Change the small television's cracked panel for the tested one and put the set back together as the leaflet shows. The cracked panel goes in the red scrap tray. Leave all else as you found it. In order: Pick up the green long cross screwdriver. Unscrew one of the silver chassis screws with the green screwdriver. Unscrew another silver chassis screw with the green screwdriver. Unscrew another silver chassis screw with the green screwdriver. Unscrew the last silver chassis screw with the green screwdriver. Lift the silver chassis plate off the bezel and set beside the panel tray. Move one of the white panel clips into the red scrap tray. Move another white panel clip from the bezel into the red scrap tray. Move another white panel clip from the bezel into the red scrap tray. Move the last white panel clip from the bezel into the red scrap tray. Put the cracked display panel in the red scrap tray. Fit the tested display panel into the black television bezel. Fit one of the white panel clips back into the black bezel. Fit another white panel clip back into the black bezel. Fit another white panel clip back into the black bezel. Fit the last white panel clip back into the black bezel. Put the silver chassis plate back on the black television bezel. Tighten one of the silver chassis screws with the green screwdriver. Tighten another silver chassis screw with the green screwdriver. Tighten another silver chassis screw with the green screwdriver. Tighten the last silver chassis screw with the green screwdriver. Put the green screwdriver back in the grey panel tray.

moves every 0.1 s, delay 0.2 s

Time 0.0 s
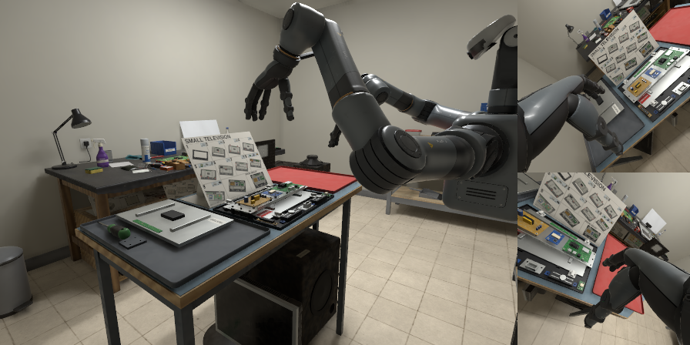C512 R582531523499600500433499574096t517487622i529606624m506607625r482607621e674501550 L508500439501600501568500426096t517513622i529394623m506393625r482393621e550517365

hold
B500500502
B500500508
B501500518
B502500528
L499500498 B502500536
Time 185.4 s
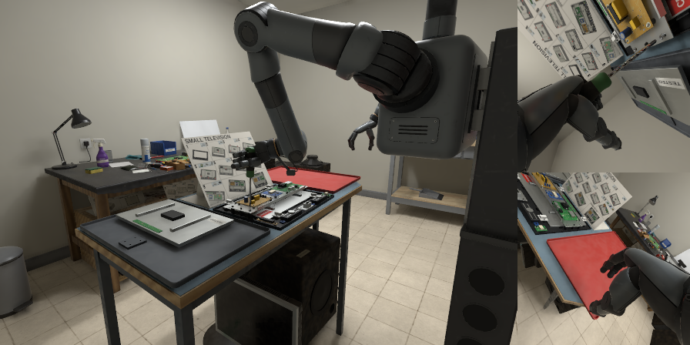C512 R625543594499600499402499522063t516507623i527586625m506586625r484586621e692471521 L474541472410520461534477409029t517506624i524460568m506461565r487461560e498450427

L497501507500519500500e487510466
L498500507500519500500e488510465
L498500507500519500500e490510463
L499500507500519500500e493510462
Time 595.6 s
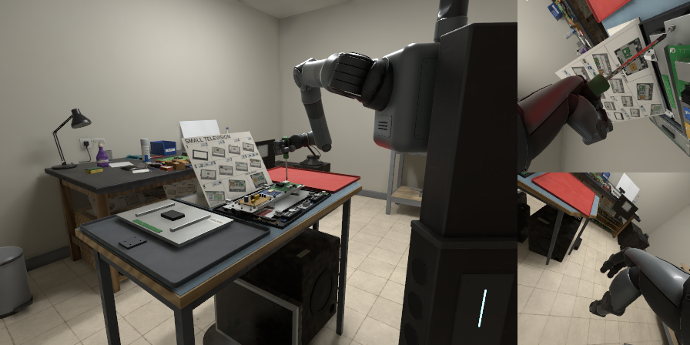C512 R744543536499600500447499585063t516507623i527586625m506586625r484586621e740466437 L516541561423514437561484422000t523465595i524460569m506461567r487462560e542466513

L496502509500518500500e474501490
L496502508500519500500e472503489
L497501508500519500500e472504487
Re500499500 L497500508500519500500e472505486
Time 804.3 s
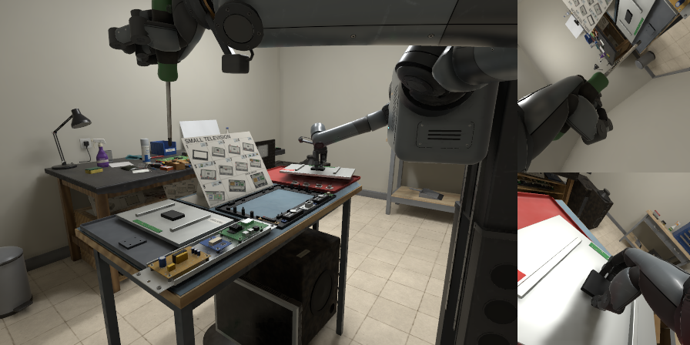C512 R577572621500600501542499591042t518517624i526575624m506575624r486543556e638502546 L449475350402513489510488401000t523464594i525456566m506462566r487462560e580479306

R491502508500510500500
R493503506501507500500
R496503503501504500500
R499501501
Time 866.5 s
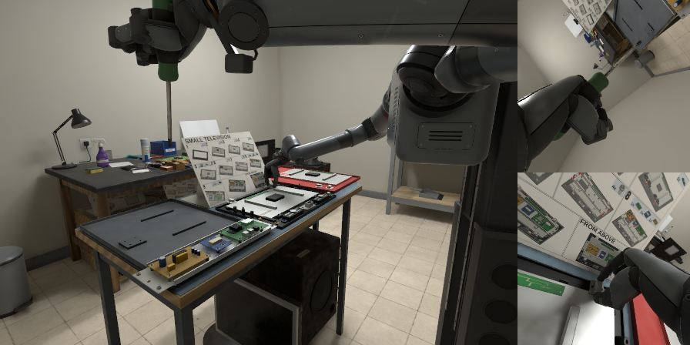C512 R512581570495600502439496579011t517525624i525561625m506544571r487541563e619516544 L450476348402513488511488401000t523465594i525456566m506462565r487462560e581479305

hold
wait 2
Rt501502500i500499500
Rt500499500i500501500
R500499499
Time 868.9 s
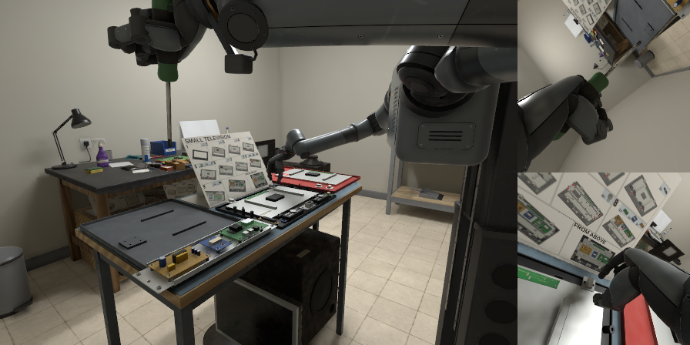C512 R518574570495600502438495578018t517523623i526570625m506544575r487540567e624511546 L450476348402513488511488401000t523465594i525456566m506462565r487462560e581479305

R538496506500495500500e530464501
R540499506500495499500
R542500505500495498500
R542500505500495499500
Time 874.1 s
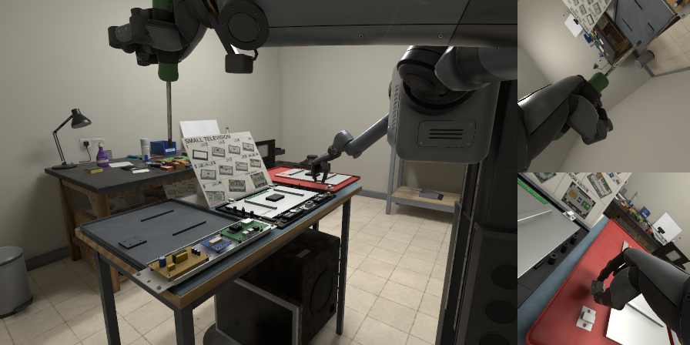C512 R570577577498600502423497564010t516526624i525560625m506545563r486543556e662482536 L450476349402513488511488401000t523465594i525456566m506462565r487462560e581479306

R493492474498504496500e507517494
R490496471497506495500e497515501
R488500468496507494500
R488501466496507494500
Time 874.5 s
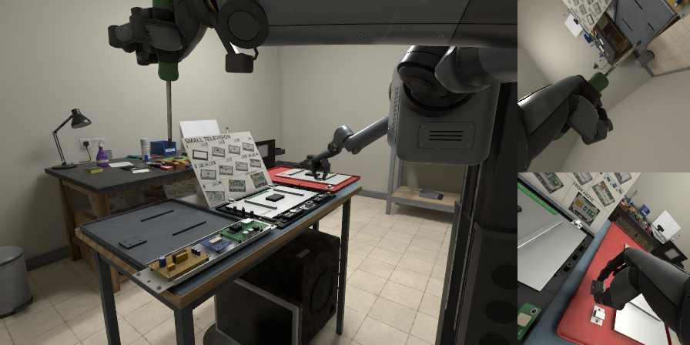C512 R568572567500600501426500567010t516526624i525560625m506545563r486543556e666487533 L450475348402513488511488401000t523465594i525456566m506462565r487462560e581480305

R489502465496508494500
R489501465496508495500e478501515
R490502468497506495500
R491503473498504496500
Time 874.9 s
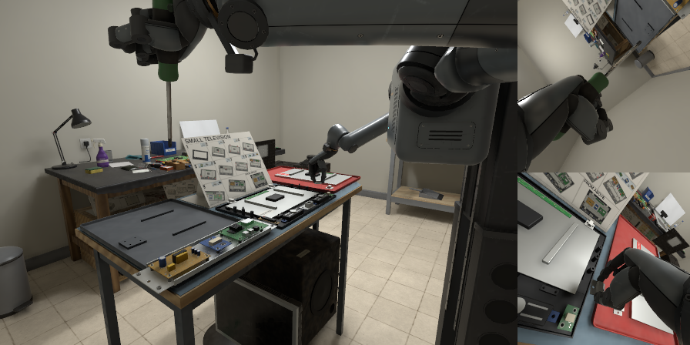C512 R563573552509599495435510575010t516526624i525560625m506545563r486543556e660490537 L450476349402513488511488401000t523465594i525456566m506462565r487462560e581480305

R491504478499502498500
R491506482
R491506486
R494506491
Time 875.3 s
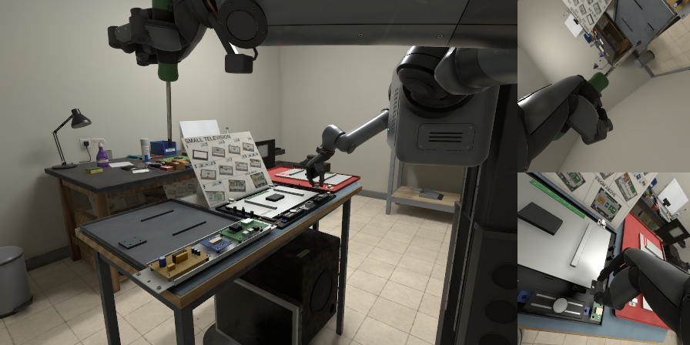C512 R559574540514599491441515579010t516526624i525560625m506545563r486543556e651492542 L450476348402513488511488401000t523465594i525456566m506462565r487462560e581480305

R497506495
R499505498499500500500
R500504500
R501503500
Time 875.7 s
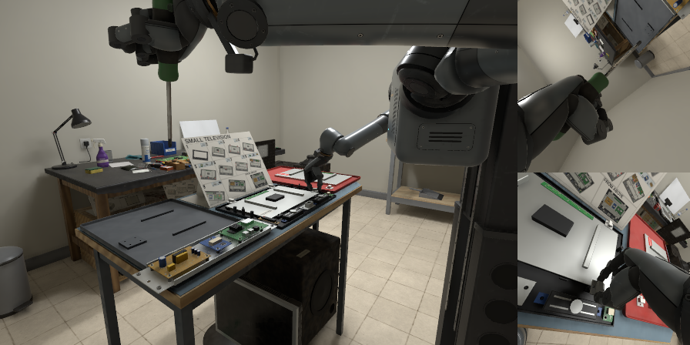C512 R556577535514599491441515579010t516526624i525560625m506545563r486543556e648497543 L450476348402513488511488401000t523465594i525456566m506462565r487462560e581480305

R501502500
hold
hold
R500501499500500501500
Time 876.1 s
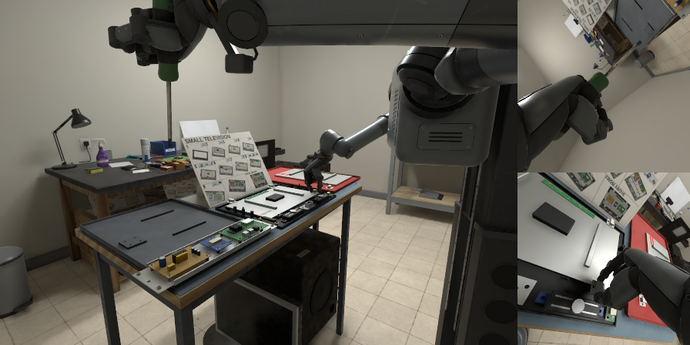C512 R557578535514599490441516579010t516526624i525560625m506545563r486543556e648498542 L450476348402513488511488401000t523465594i525456566m506462565r487462560e581480305

hold
R501501499501500501500
R501502499501500501500
R500502500
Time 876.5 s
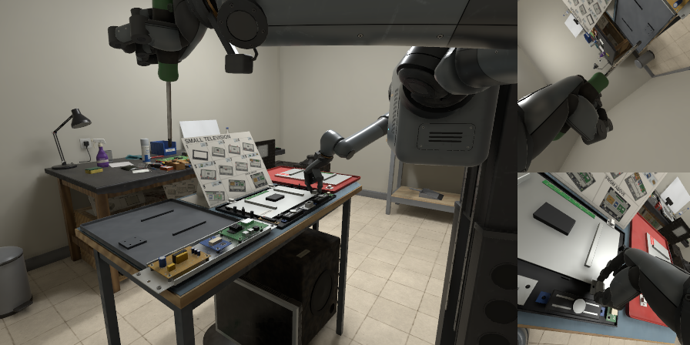C512 R556578535513599490441515579010t516526624i525560625m506545563r486543556e649499542 L450476348402513488511488401000t523465594i525456566m506462565r487462560e581480305

R500502501
R500502500
R500502500
R500502500
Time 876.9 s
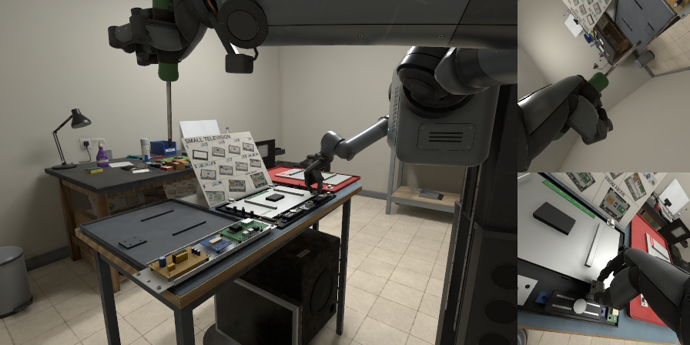C512 R557579535512599491440514579010t516526624i525560625m506545563r486543556e649499542 L450476348402513488511488401000t523465594i525456566m506462565r487462560e581480305

R500502500
hold
R501501500
hold
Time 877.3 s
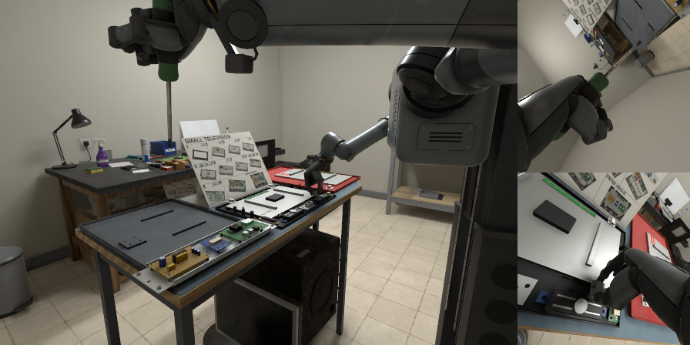C512 R557580534512599491440514579010t516526624i525560625m506545563r486543556e649500542 L450476348402513488511488401000t523465594i525456566m506462565r487462560e581480305

hold
R500501500
hold
R501502500
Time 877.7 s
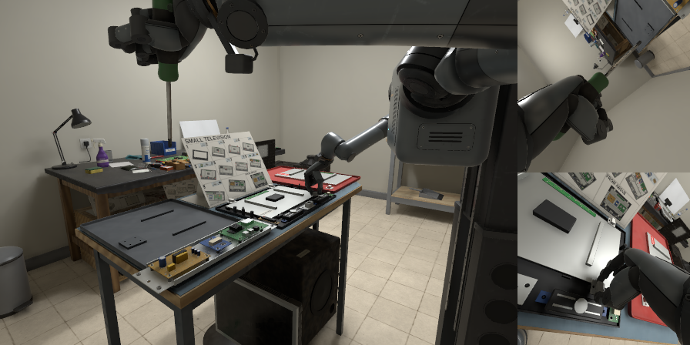C512 R557580535512599491440514579010t516526624i525560625m506545563r486543556e649500542 L450476348402513488511488401000t523465594i525456566m506462565r487462560e581480305

hold
hold
Rt502508499i499493498
Rt501503499i500498499
R500501500t500499500i500501500
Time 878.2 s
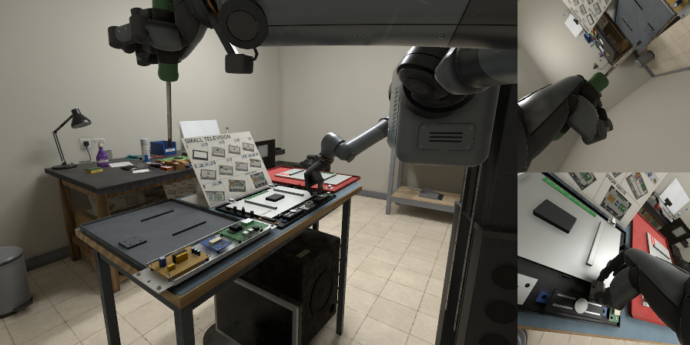C512 R557580534512599491440514579010t516526624i525560625m506545563r486543556e649500542 L450476348402513488511488401000t523464594i525456566m506462565r487462560e581480305

R500500500t500498500i500501500
R500499500t500497500i500502500
R500497500t500496500i500502500
R500496500t500493500i500507499m500500502r500499502
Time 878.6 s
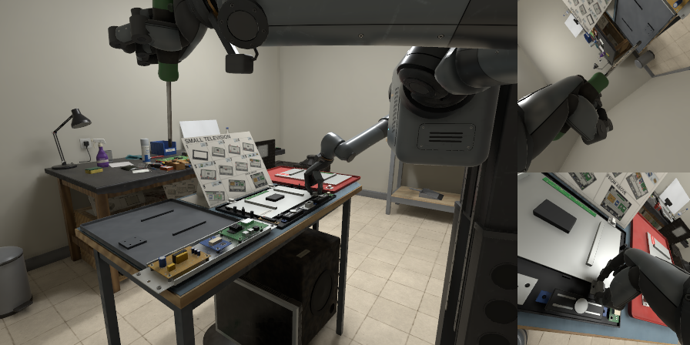C512 R557580534512599491440514579011t516526623i525562625m506545563r486543556e649500542 L450476348402513488511488401000t523464594i525456566m506462565r487462560e581480305

R500496500t501494500m500500506r500499505
R501497500501500502500t501498500m500498507r500497506
R501497500502500503500t501502500i500502500m500499508r500498506
R502497500503500504500t500504500r500499505
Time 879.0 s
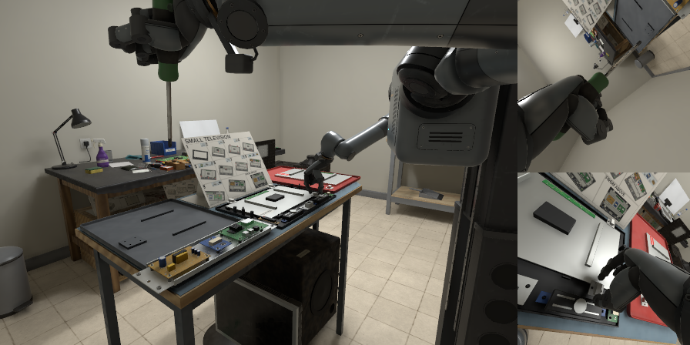C512 R557579534512599491440514579020t516520623i525567625m506545565r487542558e649500542 L450476348402513488511488401000t523464594i525456566m506462565r487462560e581480305

R502497499504500504500m500501504r500500504
R502498498504500504500
R502498499503500504500
R501499499502500503500m500500501e503497498
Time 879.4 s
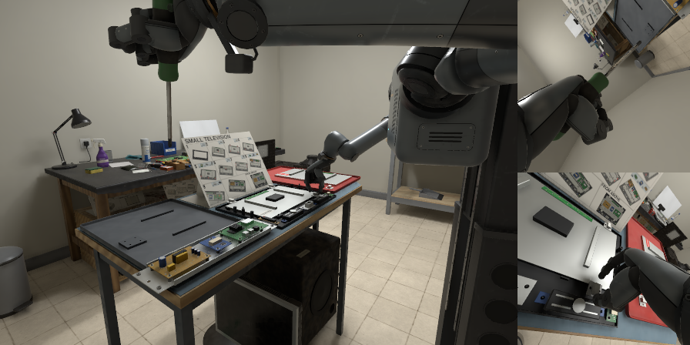C512 R557578534507600495440508579018t517523623i526569625m506544573r487540565e652499541 L450476348402513488511488401000t523464594i525456566m506462565r487462560e581480305

hold
hold
hold
R501499501501500502500t500502500i500499500
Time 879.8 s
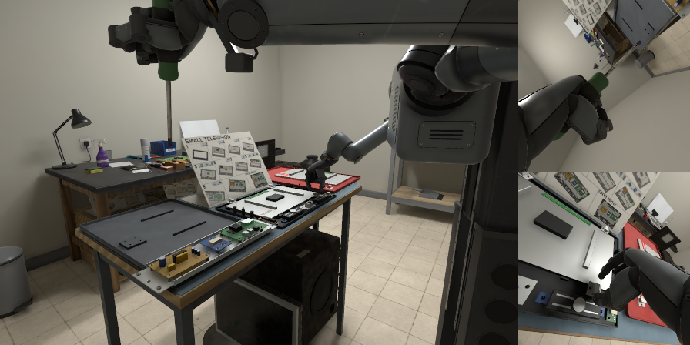C512 R557577534502600499440502580017t517523623i526569625m506544575r487540566e653498540 L450475348402513488511488401000t523464594i525456566m506462565r487462560e581479305

R501498501503500504500t500505500i500497500
Ri500496500
R501500501t500504500
R501500501t500504500i500496500
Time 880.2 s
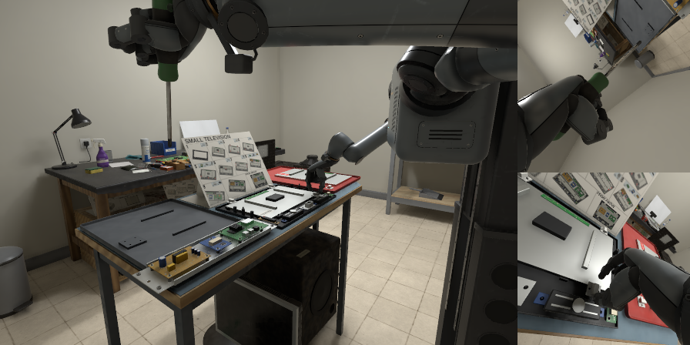C512 R557577534499600501440499580015t517525623i525568625m506544575r487540566e654498539 L450476348402513488511488401000t523464594i525456566m506462565r487462560e581479305

hold
Rt500504500i500496500
R500500500t500504500i500496500
Rt500504500i500496500
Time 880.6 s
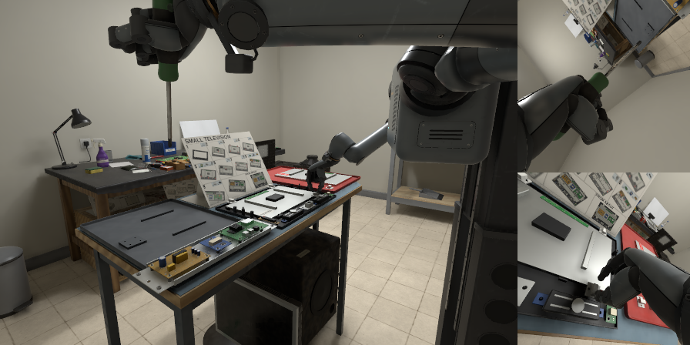C512 R558577535499600501440498580008t517530623i525564625m506544575r487540566e655498539 L450476348402513488511488401000t523464594i525456566m506462565r487462560e581479305

Rt500504500i500496500
Rt500504500i500496500
Rt500504500i500496500
Rt500504500i500496500
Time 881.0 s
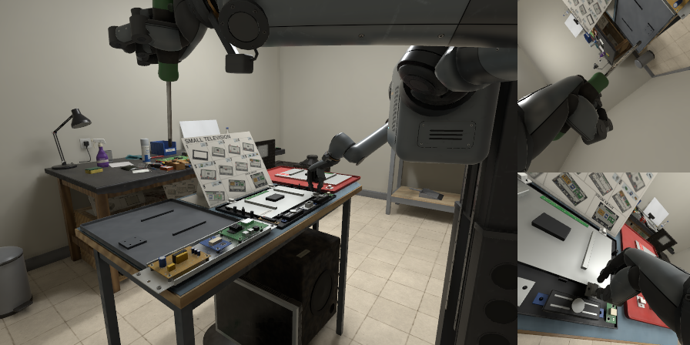C512 R558577535499600501440498580001t517534623i525559625m506544575r487540566e655498539 L450476348402513488511488401000t523464594i525456566m506462565r487462560e581479305

Rt500504500i500496500
Rt500504500i500496500
Rt500504500i500495500
R500501500t500505498i499495498m500500499
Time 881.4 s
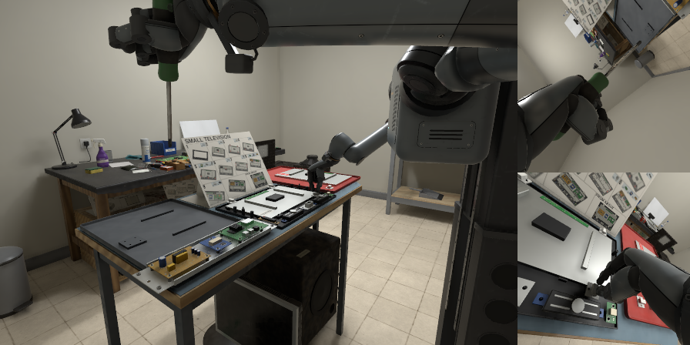C512 R558577535499600501440498580000t517539624i524555625m506544575r487540566e655498539 L450476348402513488511488401000t523464594i525456566m506462565r487462560e581479305

R500502500t501512496i499487495m500500497r500500498
R500503500t502520492i498481491r500500497
R501503500t503520492i498481491m500500497
R501502500m500500497r500500497
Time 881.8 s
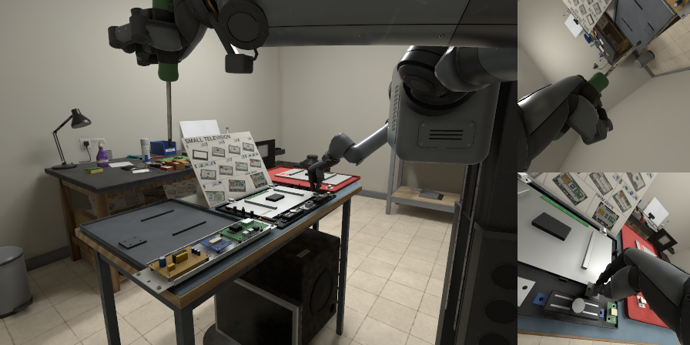C512 R557577535499600501440498580000t516542623i524551625m506544574r487540566e655499539 L450476348402513488511488401000t523464594i525456566m506462565r487462560e581479305

R501502500m500500497r500500497
Rm500500497
R500503501m500500497r500500497
R500503501m500500497
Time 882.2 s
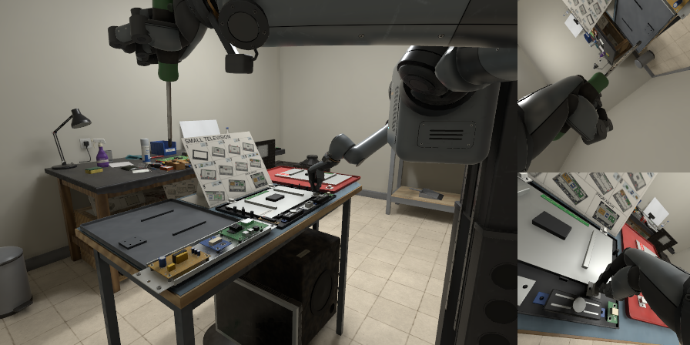C512 R558578534499600502440498580000t514544622i524550624m506544570r487540562e655499538 L450476348402513488511488401000t523464594i525456566m506462565r487462560e581479305

R501504500m500500497r500501497
Rm500500497
R501505501r500501498
R501506501m500501498r500501499
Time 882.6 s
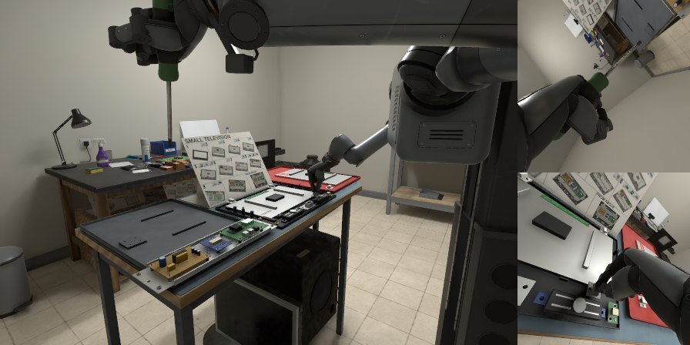C512 R557578534499600502439498580000t514544622i524549624m506544566r487540559e655500538 L450476348402513488511488401000t523464594i525456566m506462565r487462560e581479305

Rr500501499
Rr500501499
Rr500501499
hold
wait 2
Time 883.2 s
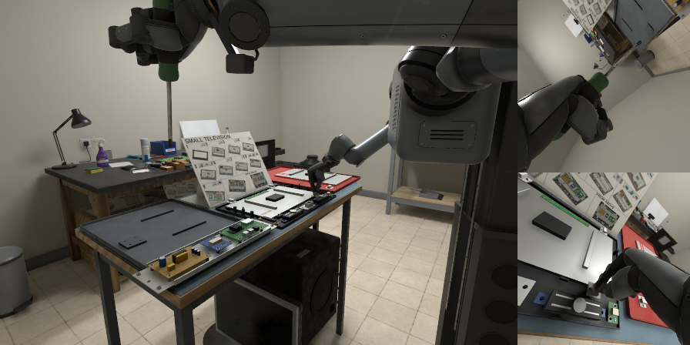C512 R557578534498600502439498580000t514544622i524549624m506545564r486543556e655500538 L450476348402513488511488401000t523464594i525456566m506462565r487462560e581479305

R501504501
R501502501
R501500501
R502496502500499500500
R502492503500496500500
R502490504500494500500t505517493
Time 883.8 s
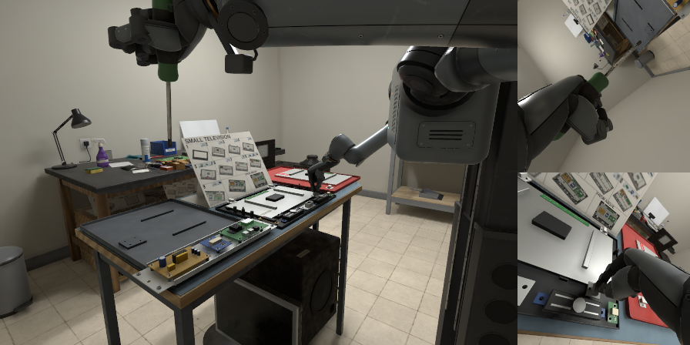C512 R558578535499600501439498580000t514544622i524549624m506545564r486543556e655499538 L450476348402513488511488401000t523464594i525456566m506462565r487462560e581479305

R503489505500493500500e502475503
R502491504500494500500e501479502
R500496501
hold
